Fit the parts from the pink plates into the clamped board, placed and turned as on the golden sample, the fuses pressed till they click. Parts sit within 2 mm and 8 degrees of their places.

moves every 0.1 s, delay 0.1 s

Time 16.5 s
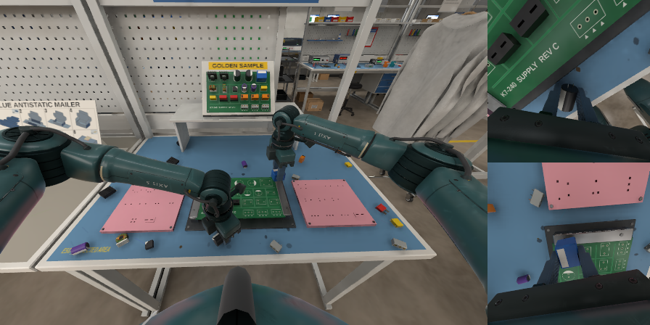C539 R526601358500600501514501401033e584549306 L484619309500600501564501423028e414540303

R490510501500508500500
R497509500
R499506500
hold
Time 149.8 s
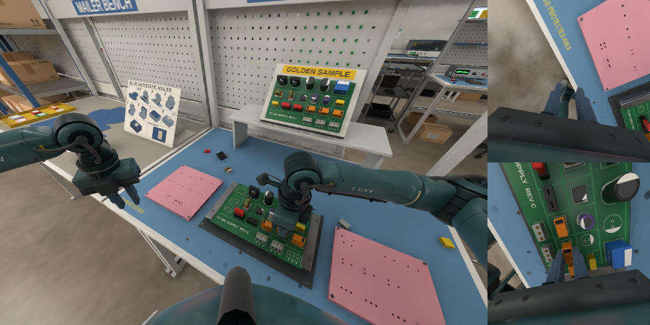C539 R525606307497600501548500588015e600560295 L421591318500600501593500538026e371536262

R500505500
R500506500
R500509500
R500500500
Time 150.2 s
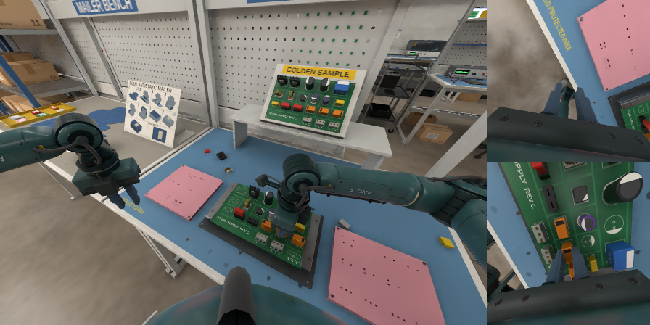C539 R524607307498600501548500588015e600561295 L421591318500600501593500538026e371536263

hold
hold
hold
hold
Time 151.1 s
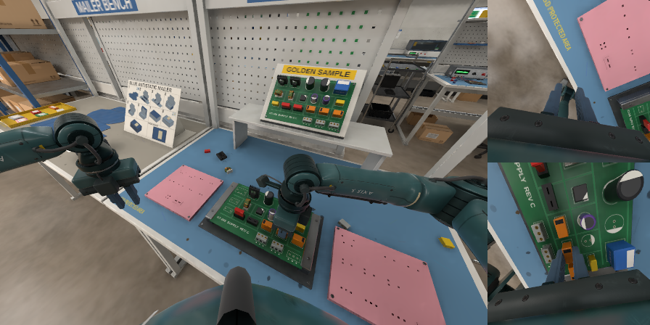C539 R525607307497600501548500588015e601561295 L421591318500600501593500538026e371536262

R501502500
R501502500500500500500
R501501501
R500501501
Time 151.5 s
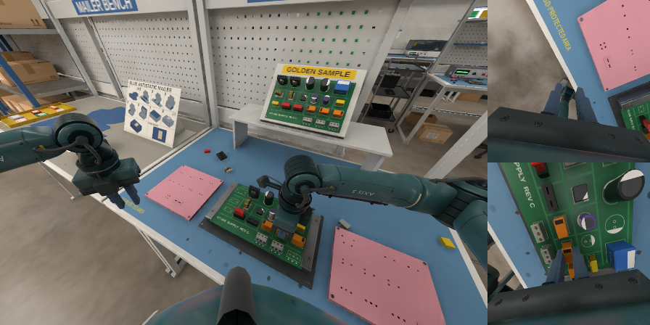C539 R525607307497600502548500588015e601561294 L421591318500600501593500538026e371536262

R500501500
R499502500
R499502499
R500501498
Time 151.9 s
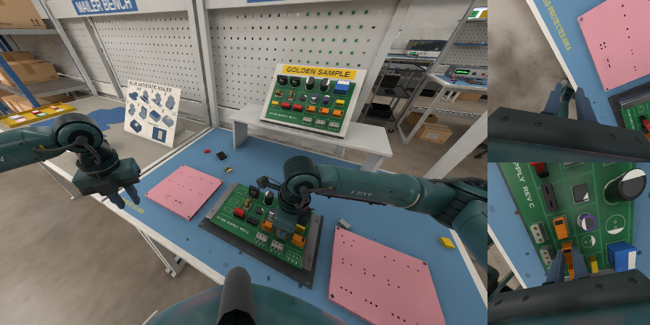C539 R525608307497600501548500588015e601561294 L421591318500600501593500538026e371536262

R501501499
R502502499
R501503500
hold
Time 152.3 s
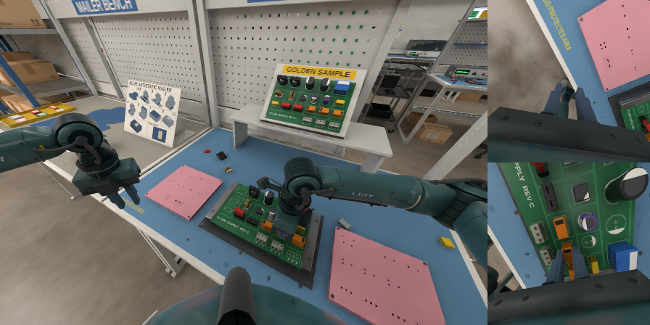C539 R525608307497600502548500588015e601561294 L421591318500600501593500538026e371536262

hold
hold
R501502500500500500514
R501502500500500500507
R500501500
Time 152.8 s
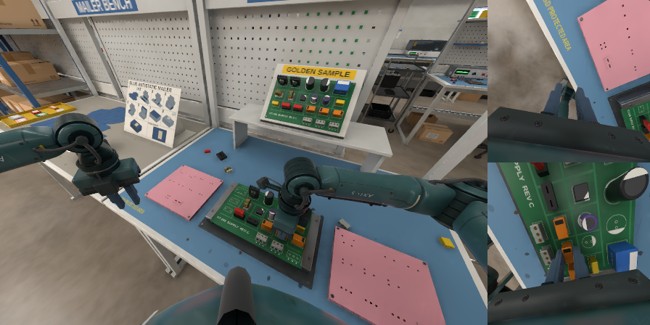C539 R525609307497600502548500588021e601561294 L421591318500600501593500538026e371536262

R500497500
R501491500
R504485500500500500536
R515483500
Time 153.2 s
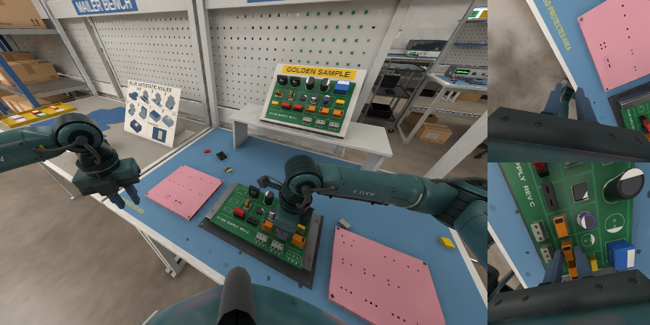C539 R526605307497600502548500588027e602560294 L421591318500600501593500538026e371536262

R528485500500499500500
R544492499499498500500
R557498499499497500500
R565502499500497499500
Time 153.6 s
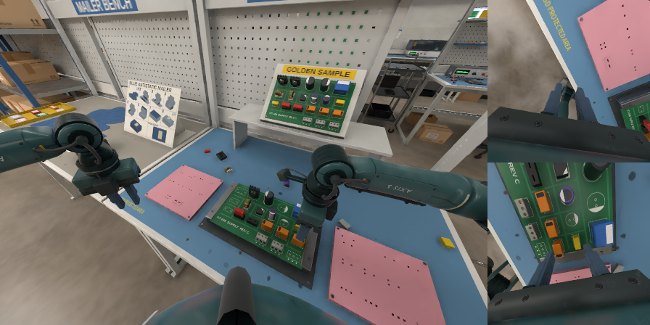C539 R540601307497600501546500589058e611556287 L421591318500600501593500538026e371536262

R567503499500497499500
R566503499499496500500
R567503499499496500500
R567503499500497499500
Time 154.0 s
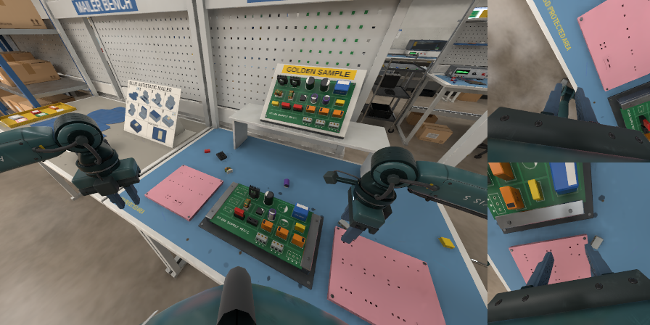C539 R574603307498600501540500591058e631547255 L421591318500600501593500538026e371536262

R566503499500497499500
R566503499500497500500
R567503500500497500500
R567503500500496499500
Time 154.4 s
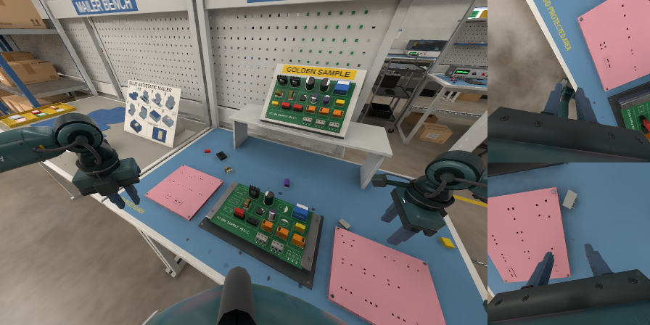C539 R600604307498600502537499593058e634540240 L421591318500600501593500538026e371536262

R566503499500496499500
R566504499500497500500
R563505499500497500500
R554506500500497499500
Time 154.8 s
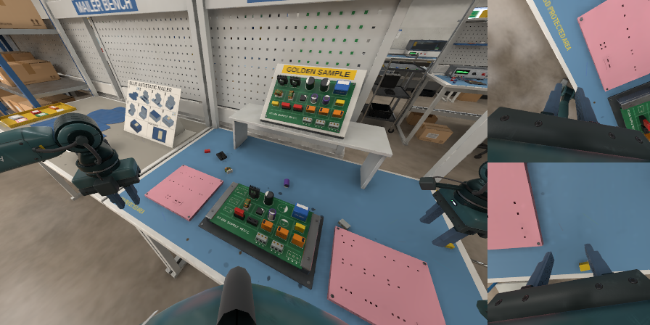C539 R629606307499600502532499595058e634536232 L421591318500600501593500538026e371536262

R542508500500498499500
R525509500
R511507500
R503504500500499499500
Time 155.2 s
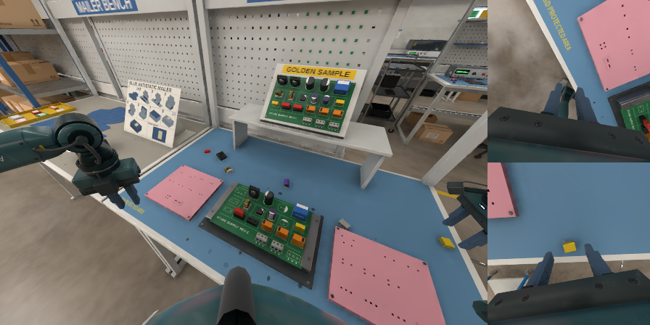C539 R645609307499600502530499595058e634536233 L421591318500600501593500538026e371536262

hold
hold
hold
R499505500500500501480
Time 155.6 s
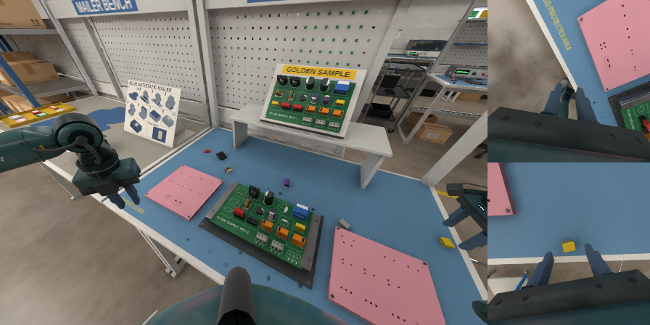C539 R645610307500600502529498596058e634537233 L421591318500600501593500538026e371536262

R499511500
R500518500
R500521500
R500518500
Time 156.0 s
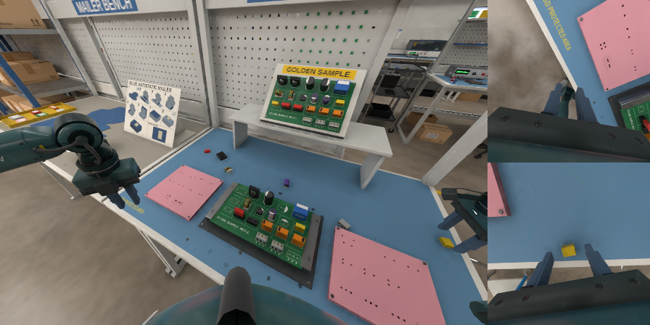C539 R645617307499600501529499596058e634538235 L421591318500600501593500538026e371536262

R500511500
R500505500
hold
hold
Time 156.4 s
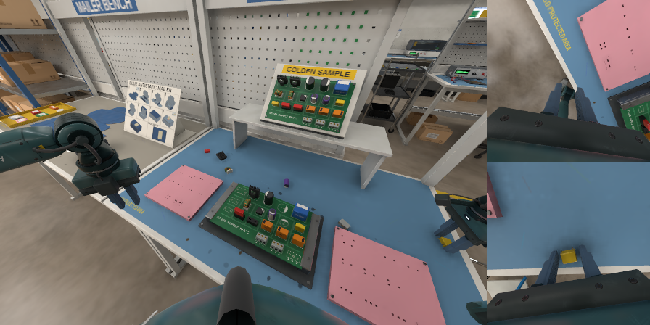C539 R645620307499600502529499596038e634538236 L421591318500600501593500538026e371536262

R500500500501500500462
hold
hold
hold
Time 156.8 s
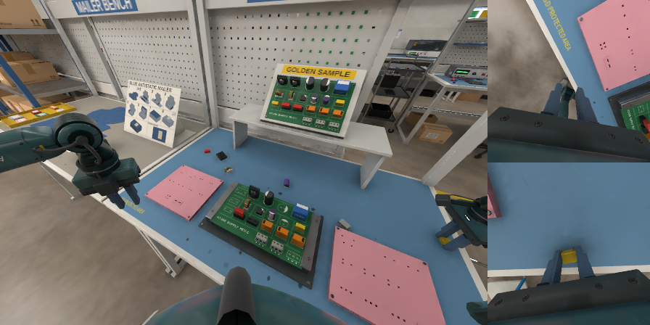C539 R645620307499600502529498596025e634538236 L421591318500600501593500538026e371536262

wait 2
R500496500 L508499501500501498520
R500490500500501500500 L519497502499501495500
R497483500499503500500 L536495503498503491500
R491479501499506502500 L552493504497504487500
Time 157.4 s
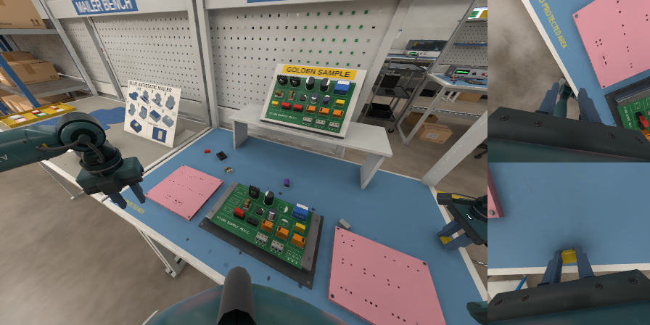C539 R645618307499600503530498595025e634538235 L425591318503600500593497537040e372536264

R477478503498515504500e501501497 L563491505497505484500
R463480505497524506500e500504500 L568490506497505482500e519500531
R449484507494533508500 L570490506497505481500e523501531
R440488509492539510500 L570489506498505481500e523505529
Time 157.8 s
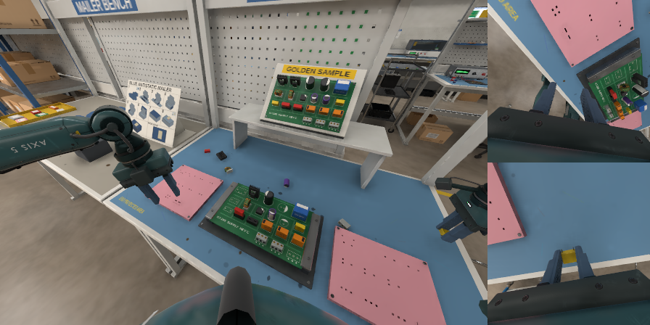C539 R635608308494600501550503586025e634538234 L451587320525597495592477531046e379536276

R436489510490542510500 L570488506498505481500e525508528
R436488509488543509500 L569488506499505481500e528511528
R435489509486542509500 L569488506499504481500e531513527
R435489510484542508500 L568488506499504481500e533514525
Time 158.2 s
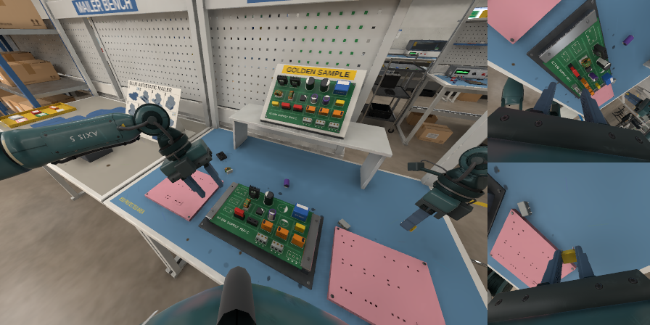C539 R608603312477597495589523540025e634540240 L482582323550586489585453525046e391539290

R436488509482541507500 L560491505500503483500e530515520
R435487509481541507500 L550495504500502486500e526515515
R435488509480540507500 L533498502500502491500e519510510
R436488510478539506500 L517501501501501495500
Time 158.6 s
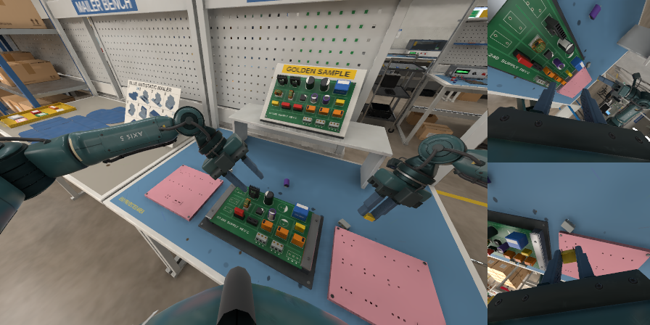C539 R579598315460591489589537474025e632545252 L508578325569571484572434522046e404545299

R436488510476538506500 L507502501
R435487510474537505500
R436487510472536505500
R437488510471534504500
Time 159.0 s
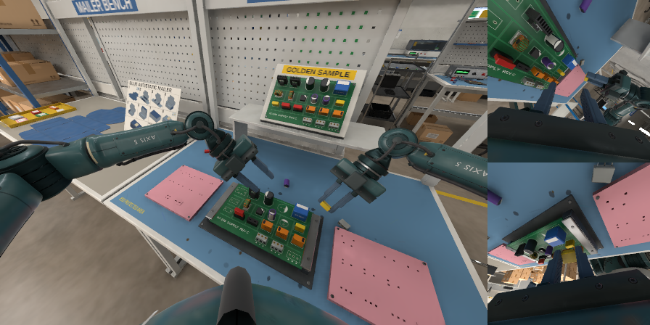C539 R551592319444581485555523420025e626549266 L513579325572568484570431521046e407547300

R442489509473530503500
R450490507475526503500e481502527
R464493505481519502500
R478495504489512501500
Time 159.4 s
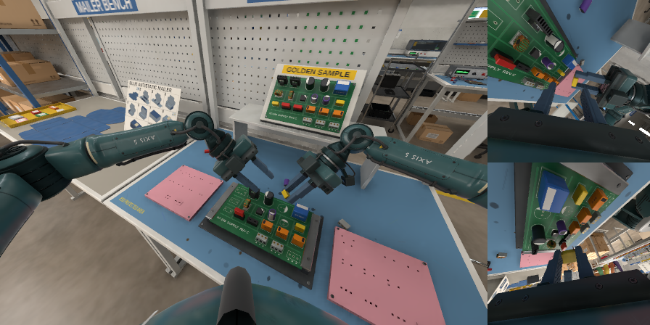C539 R523586323430569481510483402025e616552282 L513579325572568485570431521046e407547300

R491498502495506501500
hold
hold
R500500500
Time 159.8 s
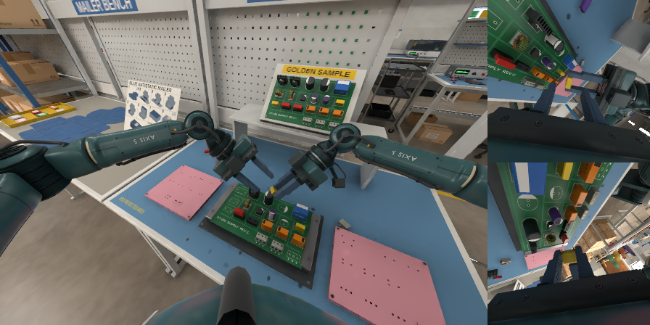C539 R519585324428567481502476403025e615552283 L513578325572568485570431521046e407547300

L500500500500500500480
L504503499500500502500
L508507498500501503500
L513512497
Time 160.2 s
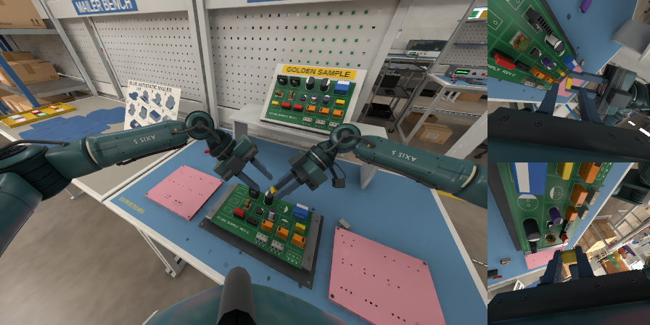C539 R519585324428567481502476403025e615552283 L514579325571569484571432521027e409547301

L516515496500501502500
L513513497
L508508498500500500500
L504504499
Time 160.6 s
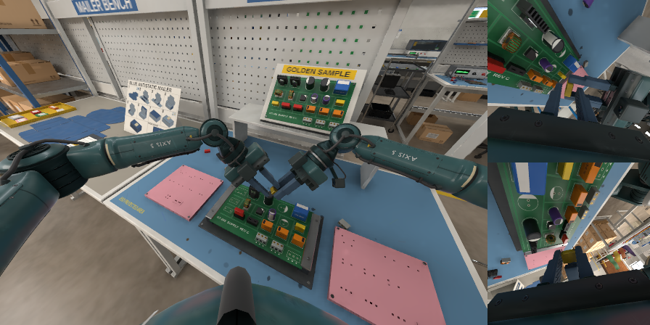C539 R519585324428567481502476403025e615552283 L519584324569571483573434520026e413548303

hold
hold
L500500500500500500474
hold
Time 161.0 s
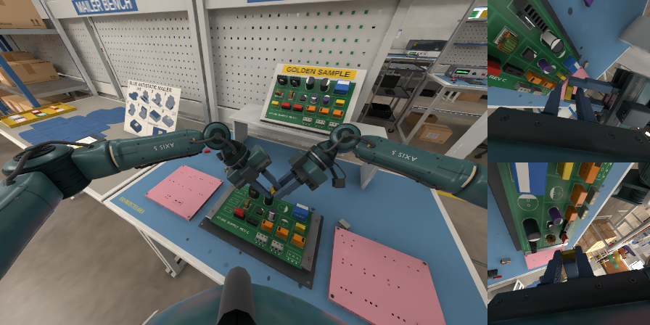C539 R519585324428567481502476403025e615552283 L520586324569571483572434520026e414549303

hold
hold
hold
hold
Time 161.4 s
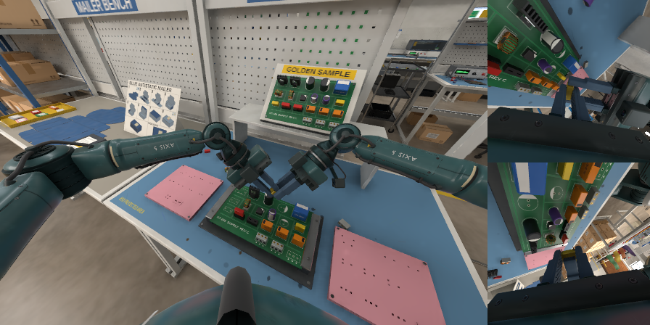C539 R519585324428567481502476403025e615552283 L520586324569570483572434520011e414549303

hold
hold
R500500500500500500515
R500500500500500500512
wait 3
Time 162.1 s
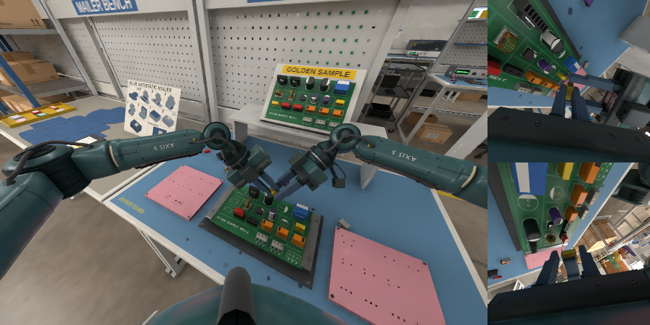C539 R519585324428567481502476403037e615552283 L520586324569571483572434520011e414549303

R501499500
R504496501
R509491503
R514488504502498500500 L498500500499499501500
R518486504505495500500 L496501501498497503500
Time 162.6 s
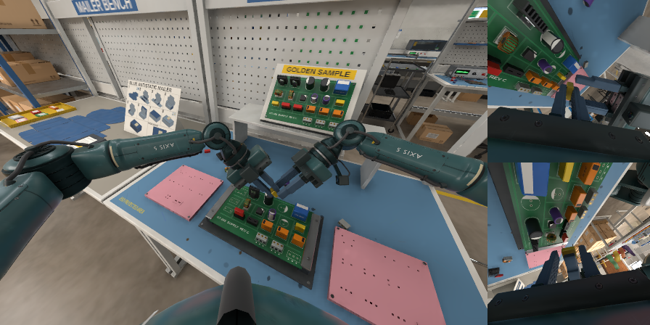C539 R523582325429568481504477403037e616551282 L520586324569571483573434521011e414548303

R519488503512489500500 L489504502496493509500
R518494502520481500500 L480507502493488516500
R517500501527473501500 L471509504491482522500
R516504500531467500500 L464511505491476527500
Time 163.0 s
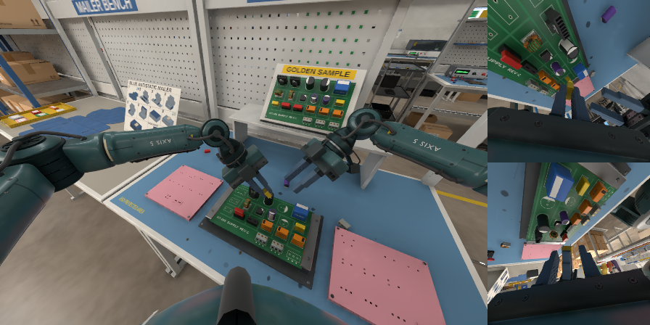C539 R530579326433572483524499403037e618549280 L514588324558580486579450536011e413544303

R516505499532464500500 L460512506493471529500
R516505498531462500500 L459511506495469529500e506466499
R516506498530461499500 L461512506497470527500e510471500
R516505499529460499500 L465515505500473524500
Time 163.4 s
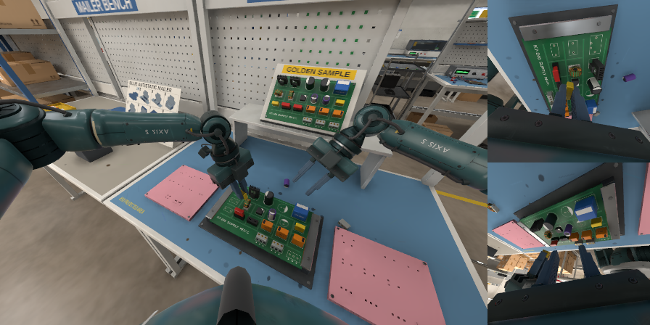C539 R537581325442580485570539440037e619550278 L496593327523597495568487572011e414530303

R516505500528459499500 L473519504502479518500
R516505499527458498500 L484522502502487511500
R516505499525458498500 L493521501501494505500
R516505499523457498500 L498518500
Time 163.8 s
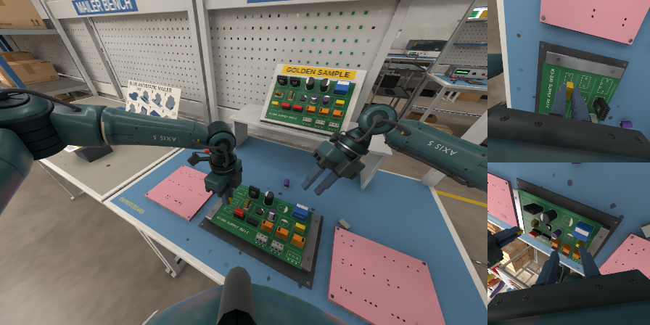C539 R544584325453588489587548511037e620550277 L486602328501600500547500588011e418526304

R516505499522456497500 L500512500
R516504499521455497500 L500508500500500500500
R516504499519455496500e503497496 L500504500
R516505499518454496500e503497496
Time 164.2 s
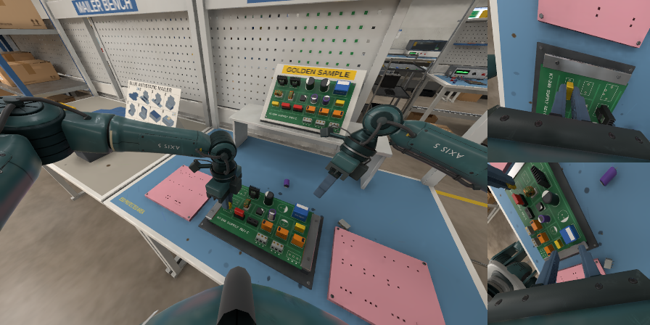C539 R551586324465593492559529576037e622550275 L486607328500600500547500588011e419529304

R516504499516453496500e502498497
R516504499514453495500e502499497
R516504499513453495500e502498497
R516504499511453494500e502499497
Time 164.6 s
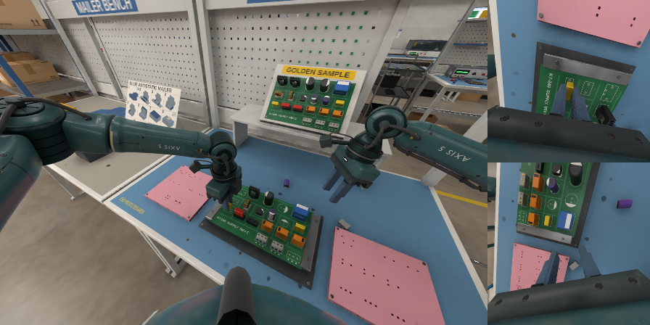C539 R558588324477597496495503600037e623549273 L486607328500600500547500588011e419529304

R516504499510451494500e502498497
R516504499508452494500
R516504499507454493500
R515503499505456493500
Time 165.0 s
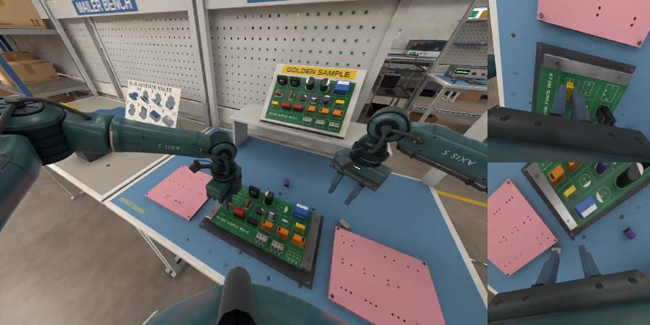C539 R565589324490599499430493571037e624548272 L486607328500600500547500588011e419529304

R511503499503465494500
R507502499502477496500
R504501500501487498500
hold
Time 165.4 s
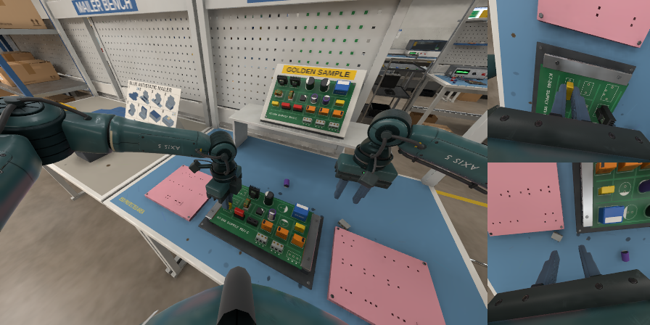C539 R570591323498600502405498531037e624548270 L486607328500600500547500588011e419529304

hold
hold
L500501500
L500503500501499499500
L500504500
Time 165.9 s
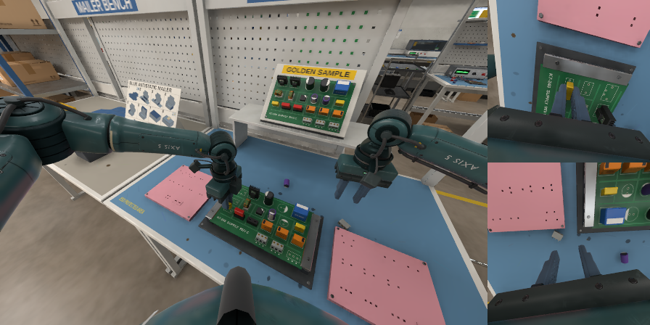C539 R570591324498600502405498531037e624548270 L486607328500600500547500588011e419529304

L500504500
L500504500
L500505500
L500506500
